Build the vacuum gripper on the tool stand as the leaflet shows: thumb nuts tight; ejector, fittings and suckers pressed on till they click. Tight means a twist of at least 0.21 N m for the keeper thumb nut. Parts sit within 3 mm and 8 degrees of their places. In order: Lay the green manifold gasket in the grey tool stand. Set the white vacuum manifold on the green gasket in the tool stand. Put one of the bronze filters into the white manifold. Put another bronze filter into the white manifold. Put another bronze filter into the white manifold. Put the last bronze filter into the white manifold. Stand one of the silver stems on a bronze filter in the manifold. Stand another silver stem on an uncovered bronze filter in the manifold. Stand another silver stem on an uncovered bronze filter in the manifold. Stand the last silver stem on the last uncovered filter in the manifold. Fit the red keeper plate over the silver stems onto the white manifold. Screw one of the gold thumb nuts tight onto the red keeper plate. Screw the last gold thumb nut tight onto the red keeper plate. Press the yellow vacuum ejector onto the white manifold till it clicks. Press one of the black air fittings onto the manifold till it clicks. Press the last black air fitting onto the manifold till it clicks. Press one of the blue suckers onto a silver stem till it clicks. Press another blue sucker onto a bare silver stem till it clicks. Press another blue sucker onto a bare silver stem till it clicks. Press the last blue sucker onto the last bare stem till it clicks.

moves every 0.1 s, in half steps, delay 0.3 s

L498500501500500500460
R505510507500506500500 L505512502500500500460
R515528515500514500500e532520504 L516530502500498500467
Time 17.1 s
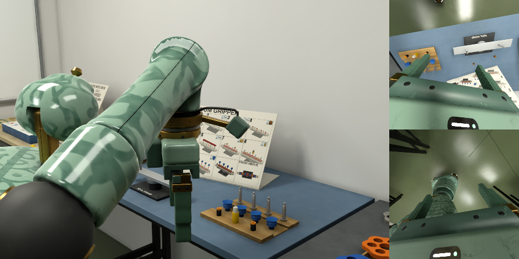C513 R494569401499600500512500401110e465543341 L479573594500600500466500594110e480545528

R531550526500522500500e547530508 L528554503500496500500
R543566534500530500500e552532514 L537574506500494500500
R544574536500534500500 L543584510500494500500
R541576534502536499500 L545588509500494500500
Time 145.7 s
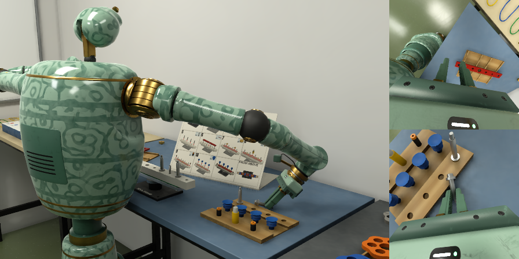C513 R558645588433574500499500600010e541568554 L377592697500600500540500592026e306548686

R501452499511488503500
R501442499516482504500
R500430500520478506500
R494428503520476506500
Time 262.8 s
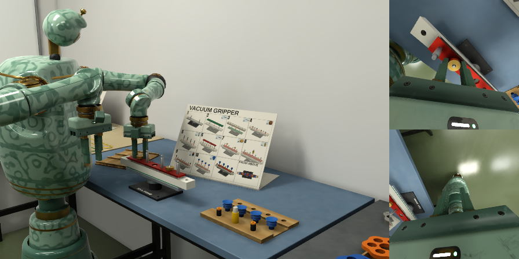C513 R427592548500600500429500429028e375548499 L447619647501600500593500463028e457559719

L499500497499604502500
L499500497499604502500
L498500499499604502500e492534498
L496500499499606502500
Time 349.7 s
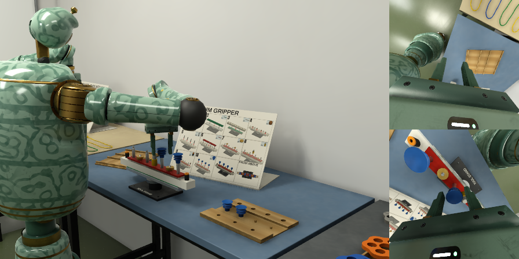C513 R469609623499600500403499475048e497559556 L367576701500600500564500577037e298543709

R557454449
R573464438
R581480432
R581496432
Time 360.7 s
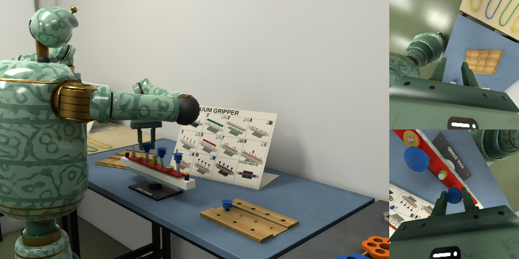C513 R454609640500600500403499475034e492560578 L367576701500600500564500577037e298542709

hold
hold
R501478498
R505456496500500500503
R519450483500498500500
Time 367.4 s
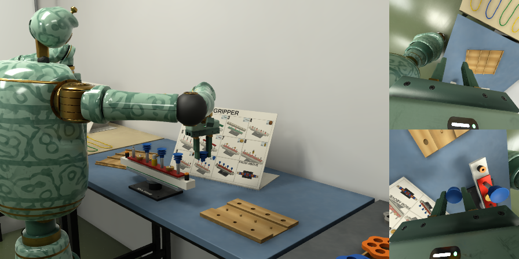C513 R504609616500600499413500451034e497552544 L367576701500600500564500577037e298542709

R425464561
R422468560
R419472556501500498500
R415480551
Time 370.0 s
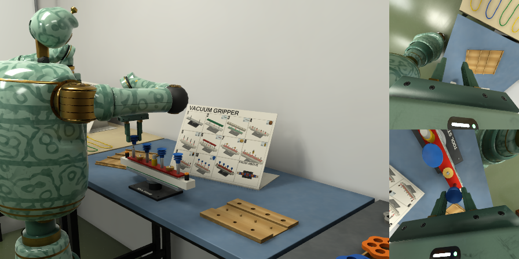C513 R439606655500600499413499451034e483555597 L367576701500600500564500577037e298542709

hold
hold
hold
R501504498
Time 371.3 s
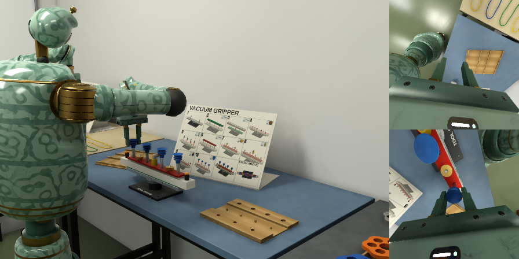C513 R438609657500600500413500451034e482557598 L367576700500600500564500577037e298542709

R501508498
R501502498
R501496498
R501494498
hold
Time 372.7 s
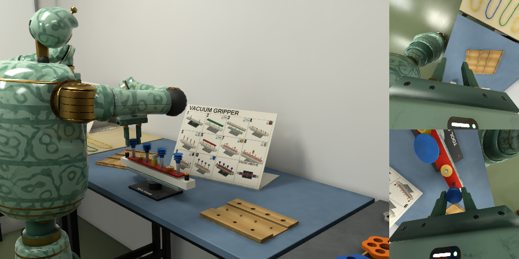C513 R438609657500600500413500451034e482557598 L367576701500600500564500577037e298542709

hold
hold
hold
R498480499
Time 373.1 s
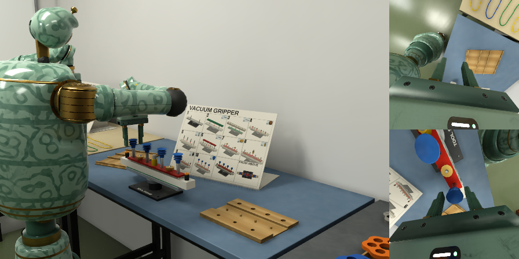C513 R439610657499600499413499451048e482558598 L367576701500600500564500577037e298542709

R499460497500500500522
R495448493
R489440487
R480434475
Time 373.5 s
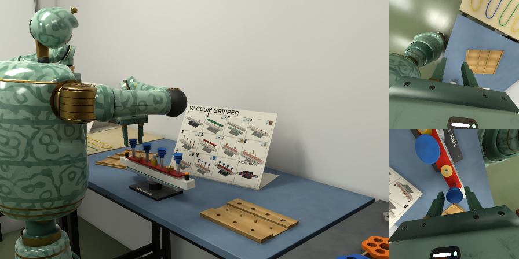C513 R439608657499600499413499451048e482557598 L367576701500600500564500577037e298543709

R470432463e502468496
R461446451501500498500e503478495
R457466445e502490496
R464488453
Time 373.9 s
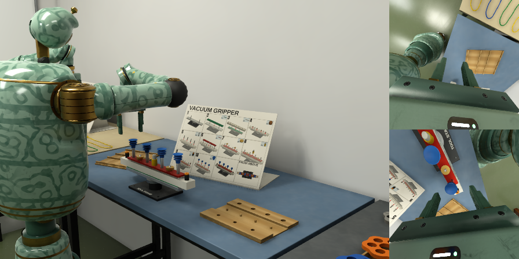C513 R436595654499600499413499451070e482549598 L367576701500600500564500577037e298542709

R474504468
R486508483
hold
hold
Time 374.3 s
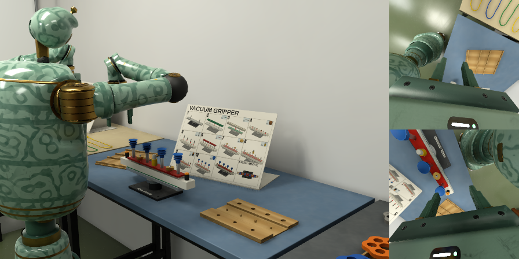C513 R429587644500600501413500451070e483546597 L367576701500600500564500577037e298542709

hold
hold
hold
hold
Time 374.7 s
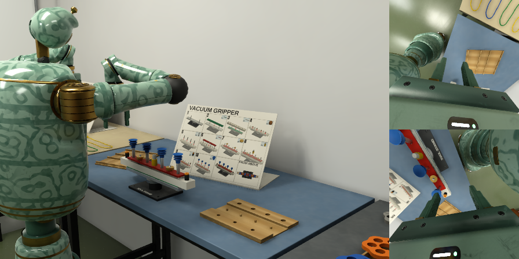C513 R426588641500600500413500451070e483547597 L367576701500600500564500577037e298542709

hold
hold
hold
hold
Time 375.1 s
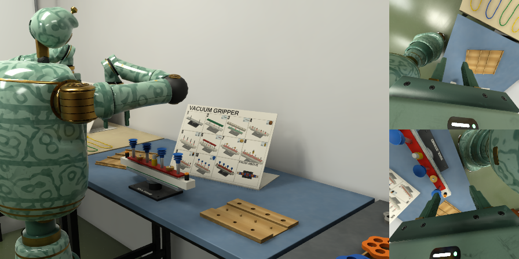C513 R426588641500600500413500451070e483547597 L367576701500600500564500577037e298542709

hold
hold
hold
hold
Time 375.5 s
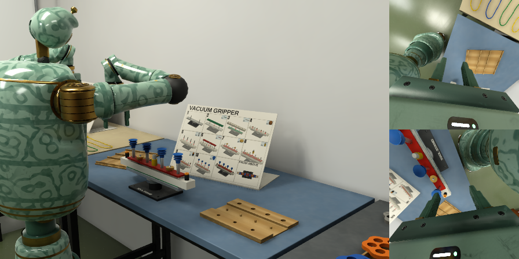C513 R426588641500600500413500451070e483547597 L367576701500600500564500577037e298542709

done
